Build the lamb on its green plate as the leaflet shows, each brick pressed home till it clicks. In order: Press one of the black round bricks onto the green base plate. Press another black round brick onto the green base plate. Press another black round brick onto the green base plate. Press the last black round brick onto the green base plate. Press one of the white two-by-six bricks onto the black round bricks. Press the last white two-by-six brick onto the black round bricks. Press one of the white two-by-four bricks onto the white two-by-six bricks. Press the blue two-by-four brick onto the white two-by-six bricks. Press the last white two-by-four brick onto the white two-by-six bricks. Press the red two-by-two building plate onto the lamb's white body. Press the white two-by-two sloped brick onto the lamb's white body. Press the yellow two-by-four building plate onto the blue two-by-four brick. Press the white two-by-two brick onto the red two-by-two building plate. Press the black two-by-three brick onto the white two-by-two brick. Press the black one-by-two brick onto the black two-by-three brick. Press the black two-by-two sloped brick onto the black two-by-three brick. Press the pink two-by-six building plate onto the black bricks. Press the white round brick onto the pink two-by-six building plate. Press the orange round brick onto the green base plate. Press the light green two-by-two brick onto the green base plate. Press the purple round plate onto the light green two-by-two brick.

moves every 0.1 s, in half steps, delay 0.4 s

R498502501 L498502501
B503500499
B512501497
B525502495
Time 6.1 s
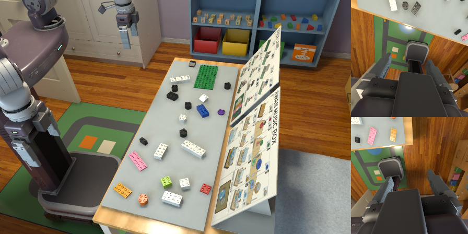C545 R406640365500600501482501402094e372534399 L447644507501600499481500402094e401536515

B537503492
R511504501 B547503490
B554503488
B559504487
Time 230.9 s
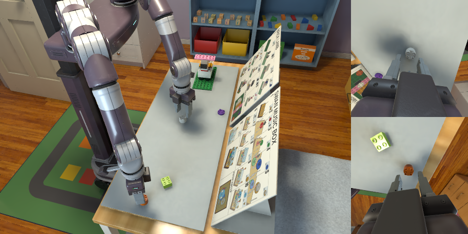C545 R460705366500600500517500401045e441594405 L496706460500600501421500562045e473597500

L494506499
L492514496498502501500
L492522496
L494528499
L497528500
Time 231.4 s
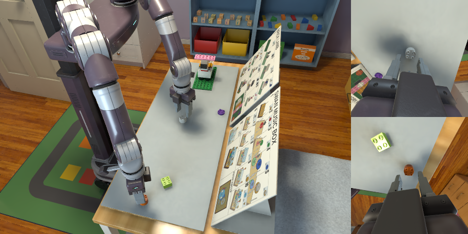C545 R460705366500600500517500401045e441594405 L496706460500600501421500562045e474597500

L498528501
L500522503
L500514503
hold
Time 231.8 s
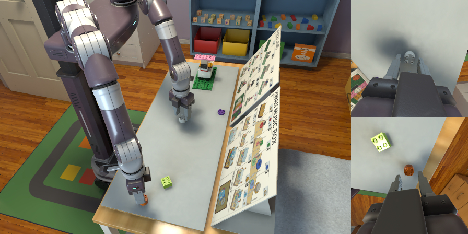C545 R460705366500600500517500401045e441594405 L495710459500600500422499562045e473601500

L498502501
hold
hold
L498500501500500500460
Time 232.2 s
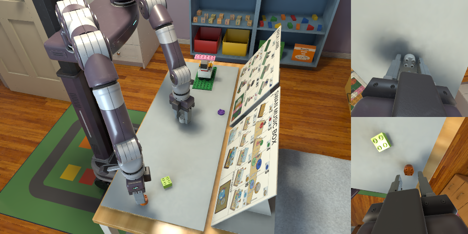C545 R460705366500600500517500401045e441594405 L495714459500600500422500562045e473605500

L500500503500500500460
L500502503500500500465
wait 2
L498500501
L500492503
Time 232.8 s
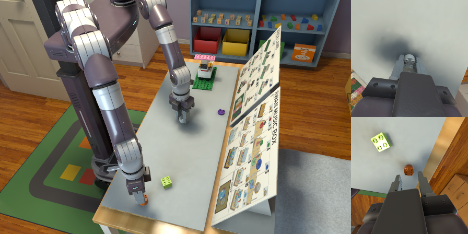C545 R460705366500600500517500401045e441594405 L495714459500600500422500562030e473606500

L502476509
L510458530500496500500
L524440565500490500500
L535428594500486500500
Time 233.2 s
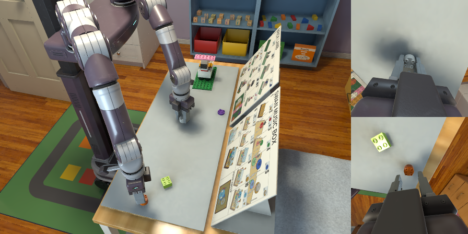C545 R460705366500600500517500401045e441594405 L495714459500600500422500562030e473606500

L541424610501482502500
L545424614501478502500
L544426617503476500500
L544430617503476500500
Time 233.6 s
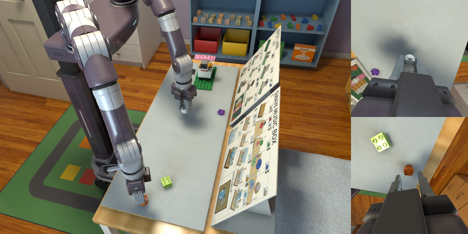C545 R460705366500600500517500401045e441594405 L499704468500600499419501559030e476594502

L546432619503476500500
L548436622503478500500
L548444625504480502500
L547456618503480500500
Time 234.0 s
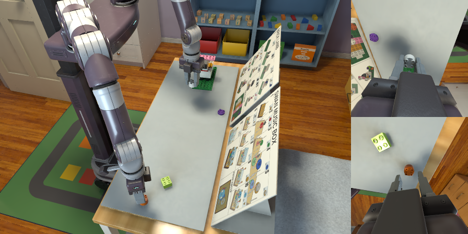C545 R460705366500600500517500401045e441594405 L509688491500600498411501545030e483573516

L541476602503484500500
L531498580503490500500
L516516548
L506520521502498499500
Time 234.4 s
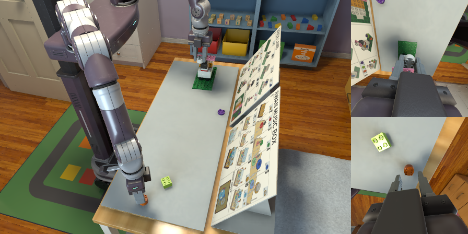C545 R460705366500600500517500401045e441594405 L519674516500600499405500531030e489559534

L502512506
L500506503500498500500
hold
hold
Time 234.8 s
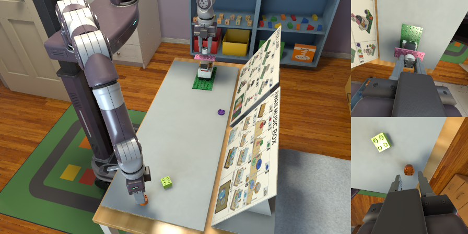C545 R460705366500600500517500401045e441594405 L525674530500600500403500525030e493557544

hold
hold
L500510503
L498518504
L498520504
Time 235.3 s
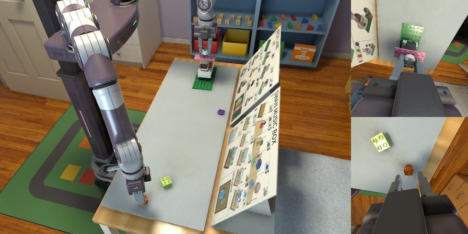C545 R460705366500600500517500401045e441594405 L525675530500600500403500524030e493559544

L498514501
L498508501
hold
hold
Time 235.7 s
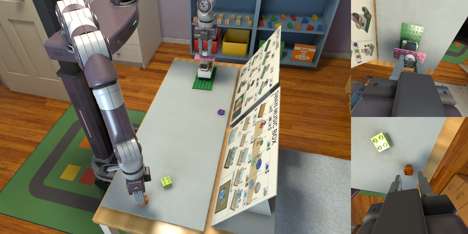C545 R460705366500600500517500401045e441594405 L525678530500600500403500524030e494561544

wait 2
L497504502
L496508501500502500500
L498508501
L502504503
L501502504
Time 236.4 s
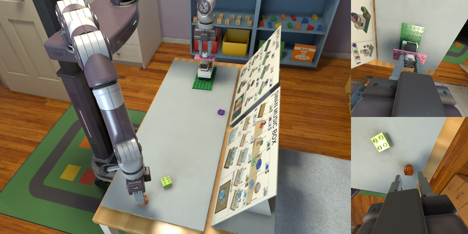C545 R460705366500600500517500401045e441594405 L525679530500600500403500524030e495561543

L498502507
L495502504
hold
L497504500
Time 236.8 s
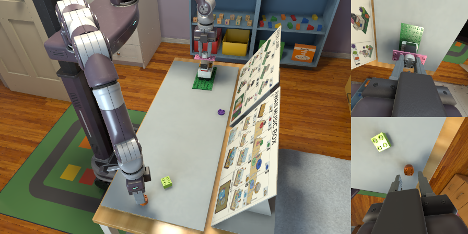C545 R460705366500600500517500401045e441594405 L525680530500600500403500525030e495562543

L500506500
L500514500
L500522503
L500524503
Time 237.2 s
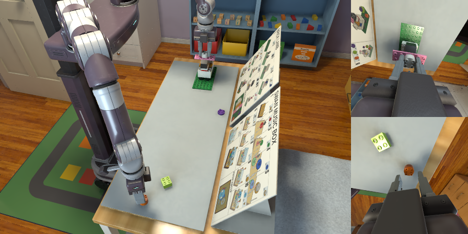C545 R460705366500600500517500401045e441594405 L525680530500600500403500525030e495562543

L498526504
hold
L498524504
L498512504
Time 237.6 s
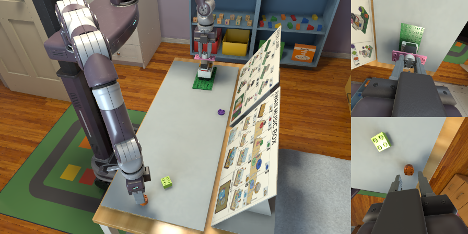C545 R460705366500600500517500401045e441594405 L525681530500600500403500524030e496563543

L498502504
L498500504
hold
hold
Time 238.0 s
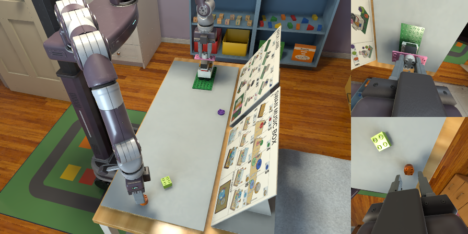C545 R460705366500600500517500401045e441594405 L525681530500600500403500525030e496563543

hold
L498500501
hold
R500502503500502500500
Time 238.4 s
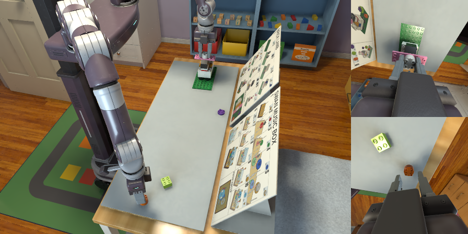C545 R460705366500600500517500401045e441594405 L525681530500600500403500525030e496563543

R498506504500512500500
R496514505500524500500
R498524504500522500500
R498530501500512500500
R498532504
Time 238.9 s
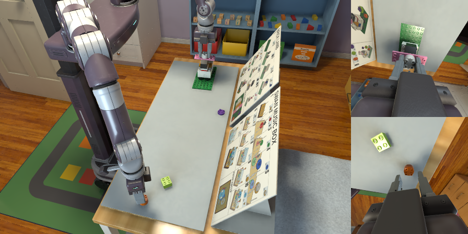C545 R460705366500600500517500401045e441594405 L525681530500600500403500525030e496563543

R498528501
R498520501
R498512501
R500506503
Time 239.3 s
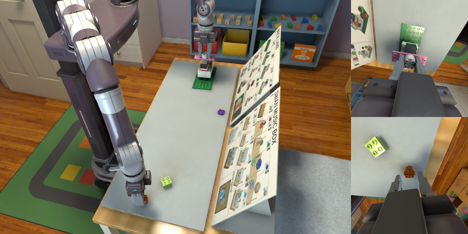C545 R460709366500600500503500400045e441598405 L525681530500600500403500525030e496563543

hold
hold
R498500501
R498500501500500500460 L500500503500500500510
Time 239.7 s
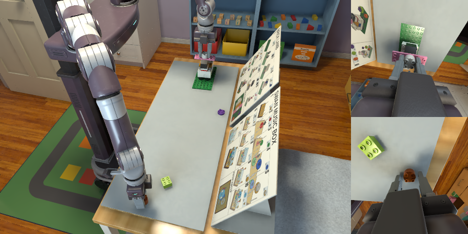C545 R460714366500600500503500400045e441603405 L525681530500600500403500525030e496563543

R498500501500500500460 L500500503500500500509
R498500501500500500466
hold
hold
hold
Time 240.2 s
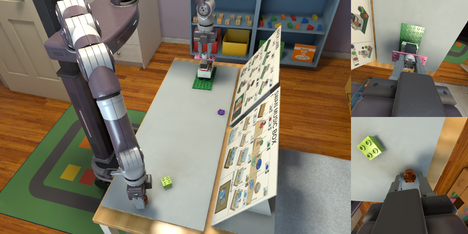C545 R460714366500600500503500400030e441603405 L525681530500600500403500525040e496563543

R500498503 L498500501
R501482504 L498484501
R504464515499498498500 L499468508
R516456551500488500500 L504458535
R530456593502478499500 L510462566
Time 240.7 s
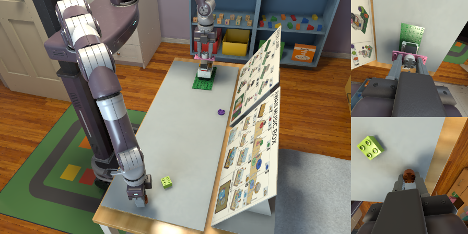C545 R460714366500600500503500400030e441603405 L525681530500600500403500525039e496563543

R541464620502472499500 L516500591
R545478632503470500500 L518544599
R548490635503466500500 L515562589500500500500
R546494636503464500500 L512558571
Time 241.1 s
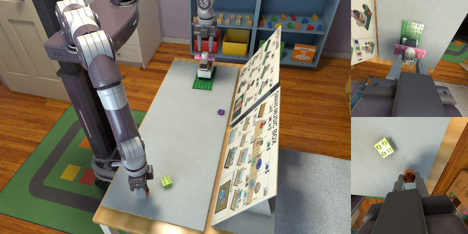C545 R462707373500600499509499400030e443594406 L526674534500600500403500525039e494558546

R543496636503462500500 L506544548
R545498634502460499500 L502530529
R545500634502458499500 L500514513
R545504634502458499500
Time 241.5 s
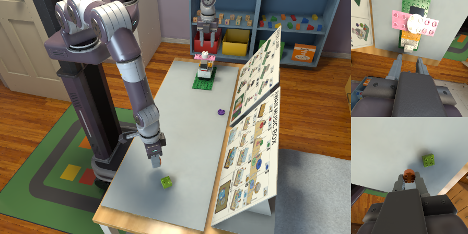C545 R472702400500600499531499405030e454581417 L530681553499600499403500525039e499561557

R546506636502458499500 L498502501
R546504633500458500500
R548506635501458502500
R548506635500458500500
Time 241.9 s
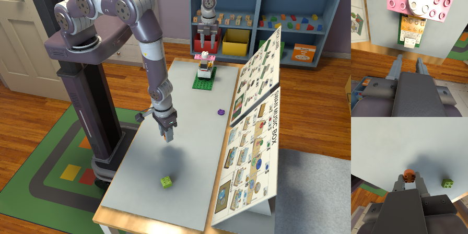C545 R481701428500600499558499418030e468577433 L531686558500600500403500525039e502566562

R546508636500458500500
R546508633500460500500
R546510633502462499500
R545512634502464499500
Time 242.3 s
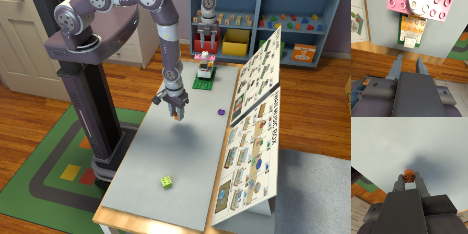C545 R491702456500600500579500439030e479577455 L531686558500600500403500525039e502566562

R545512634502466499500
R544512630502468499500
R539512614502474499500
R532510594502480499500
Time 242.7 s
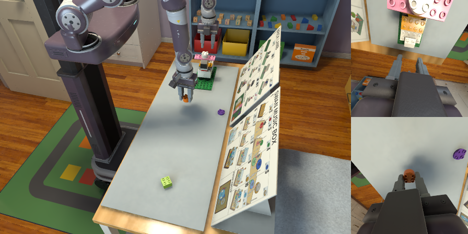C545 R502704487500600499595500467030e483581485 L531686559500600500403500525039e502566562

R523508566502488499500
R513508540502494499500
R505506519
hold
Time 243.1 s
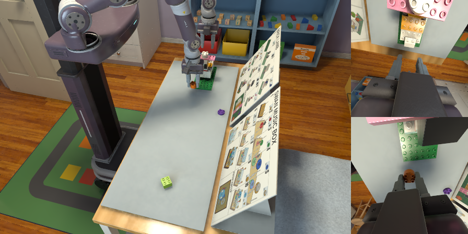C545 R509706509500600499599500485030e482585499 L531686559500600500403500525039e502566562

R500500500
hold
hold
hold
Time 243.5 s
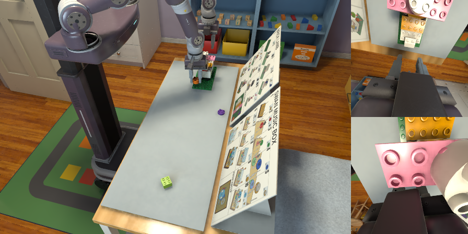C545 R512707517500600500599500489030e481589505 L531686559500600500403500525039e502566562

hold
hold
R496502495 L496500495
hold
R498502497
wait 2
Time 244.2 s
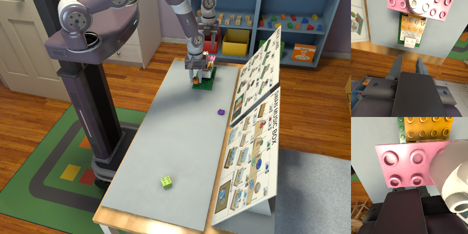C545 R512706517500600500599499489030e481589505 L531686559500600500403500525039e502566562

R496512501500498500500
R494522502500496500500
R497522502
R498514501
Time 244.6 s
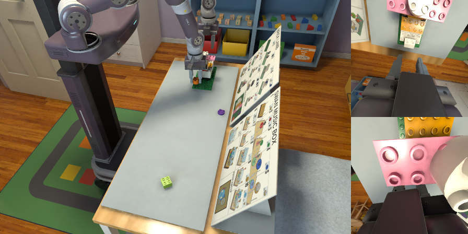C545 R512707517500600500599499489030e481589505 L531686558500600500403500525039e502566561

R499508498
hold
hold
hold
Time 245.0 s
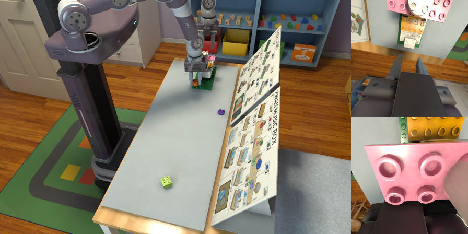C545 R512710517500600500600500491030e482592505 L531686558500600500403500525039e502566561

hold
R498502501500498500500
R497506502
R494506499
R495504496
R498502494
R501502494
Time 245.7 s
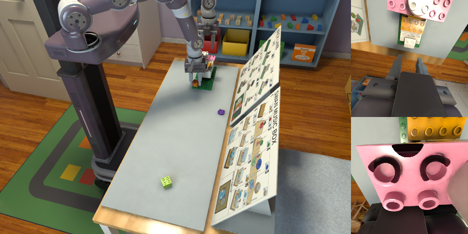C545 R512711517500600500600500492030e482593506 L531686558500600500403500525039e502566561

R502504499
R501504502 L499502498
hold
R497506500
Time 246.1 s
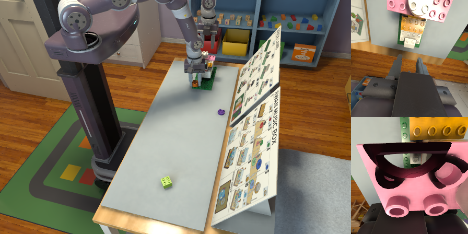C545 R511711517500600500600500492030e482593505 L531686558500600500403500525039e502566561

R496514501
R497522500
R497524500
R497526500
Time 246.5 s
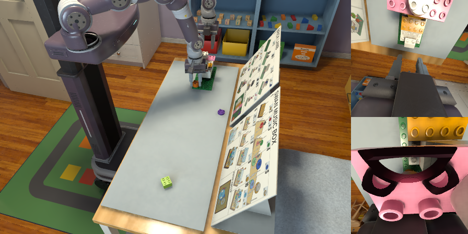C545 R512712517500600499600500491030e482594505 L531686558500600500403500525039e502567561

hold
R496522498
R496510498
R496500498
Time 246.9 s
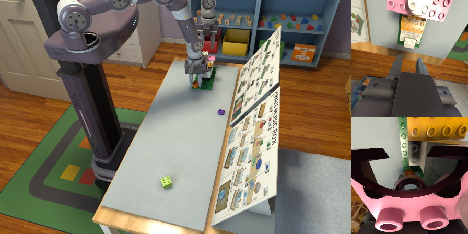C545 R512713517500600500600500491031e482595505 L530686558500600500403500525039e502567561

hold
R496498498
hold
hold
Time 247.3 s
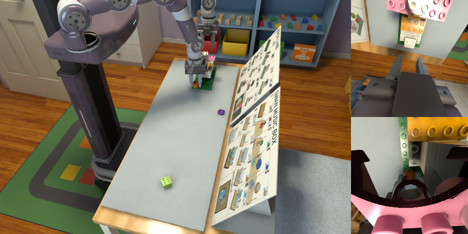C545 R512713517500600500600500492031e482595505 L531687558500600500403500525039e502567561

hold
hold
R498500501502500499515
hold
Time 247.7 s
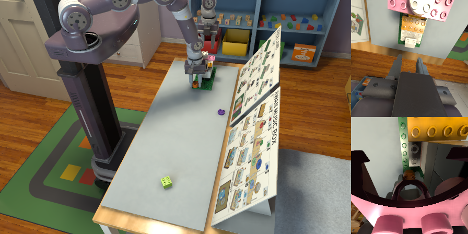C545 R512713517500600499600500491030e482595505 L531686558500600500403500525039e502567561

R497502500
hold
R498492497
R499474498
R492464473500504500500
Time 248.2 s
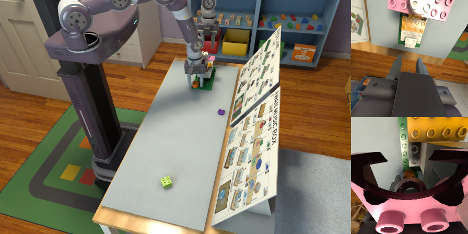C545 R512713517501600500600499491045e482594505 L531686558500600500403500525039e502566561

R481466429500512500500
R470474392501518502500
R467484374501524502500
R465492368500528500500
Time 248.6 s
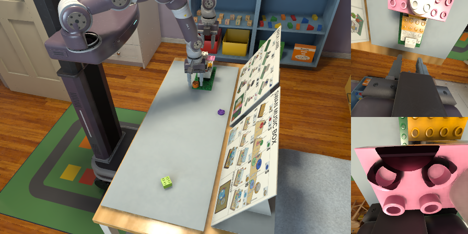C545 R512710517501600500600499491045e482592505 L531686558500600500403500525039e502567561

R464498367498530501500
R464500367498532501500
R464500367498534501500
R464502367498534501500
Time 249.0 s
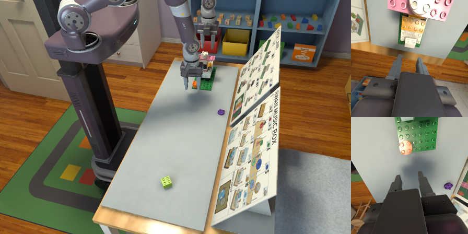C545 R506704494501600501597500477045e483581487 L531686558500600500403500525039e502567561

R464502367500534500500
R464504367500536500500
R464504367498536501500
R462506365498536501500
